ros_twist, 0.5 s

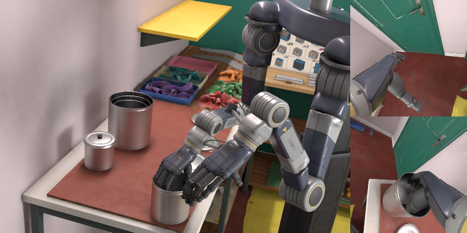R 427 2 101, 7 2 -100, 93 35 7, 69, tips 15 5 125, 21 90 125, 4 88 125, -12 90 122, -27 91 108. L 455 301 301, 0 0 -100, -98 -19 0, 96, tips 15 29 113, 21 -123 113, 4 -123 114, -13 -124 111, -29 -119 91. Base. Camera 896 1106 910, -34 -84 -42, -94 33 9

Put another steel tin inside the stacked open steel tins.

right_twist: {linear: {x: -0.012, y: -0.004, z: -0.001}, angular: {x: 0.00, y: 0.00, z: 0.00}}
right_gripper: {position: 0.096}
right_thumb: {thumb_x: 0.002, thumb_y: -0.039, thumb_z: -0.007}
right_index: {index_x: 0.000, index_y: 0.024, index_z: -0.001}
right_middle: {middle_x: 0.000, middle_y: 0.037, middle_z: -0.003}
right_ring: {ring_x: 0.000, ring_y: 0.021, ring_z: 0.000}
right_little: {little_x: -0.001, little_y: 0.021, little_z: -0.010}
left_twist: {linear: {x: 0.000, y: 0.000, z: 0.000}, angular: {x: 0.00, y: 0.00, z: 0.00}}
left_gripper: {position: 0.096}
left_thumb: {thumb_x: 0.000, thumb_y: 0.000, thumb_z: 0.000}
left_index: {index_x: 0.000, index_y: 0.000, index_z: 0.000}
left_middle: {middle_x: 0.000, middle_y: 0.000, middle_z: 0.000}
left_ring: {ring_x: 0.000, ring_y: 0.000, ring_z: 0.000}
left_little: {little_x: 0.000, little_y: 0.000, little_z: 0.000}
cmd_vel: {linear: {x: 0.000, y: 0.000}, angular: {z: 0.000}}
